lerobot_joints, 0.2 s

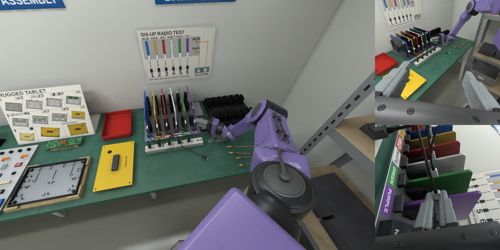R joints 79 64 27 64 109 -88 -42, 533 -517 894, 92 40 0, 0 0 100, 12. L joints 149 108 41 127 -14 -76 128, 382 218 1187, 13 -95 -29, -98 -8 -18, 94. Torso joints 818. Base. Head -42 47. Camera 107 -52 1534, 51 -46 -73, -67 -74 0
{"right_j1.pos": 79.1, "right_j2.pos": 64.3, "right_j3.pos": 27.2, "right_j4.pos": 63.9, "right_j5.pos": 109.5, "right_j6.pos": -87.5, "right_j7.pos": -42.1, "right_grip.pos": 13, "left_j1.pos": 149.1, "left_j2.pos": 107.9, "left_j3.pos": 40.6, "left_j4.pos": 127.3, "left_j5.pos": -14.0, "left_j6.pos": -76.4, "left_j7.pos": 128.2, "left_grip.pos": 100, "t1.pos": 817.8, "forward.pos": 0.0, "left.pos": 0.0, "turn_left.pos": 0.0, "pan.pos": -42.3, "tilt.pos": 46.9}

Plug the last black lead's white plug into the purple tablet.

{"right_j1.pos": 77.1, "right_j2.pos": 62.4, "right_j3.pos": 28.5, "right_j4.pos": 60.2, "right_j5.pos": 110.8, "right_j6.pos": -87.5, "right_j7.pos": -40.1, "right_grip.pos": 1, "left_j1.pos": 149.3, "left_j2.pos": 107.1, "left_j3.pos": 40.0, "left_j4.pos": 127.1, "left_j5.pos": -13.9, "left_j6.pos": -75.8, "left_j7.pos": 127.8, "left_grip.pos": 100, "t1.pos": 817.8, "forward.pos": 0.0, "left.pos": 0.0, "turn_left.pos": 0.0, "pan.pos": -42.2, "tilt.pos": 47.0}
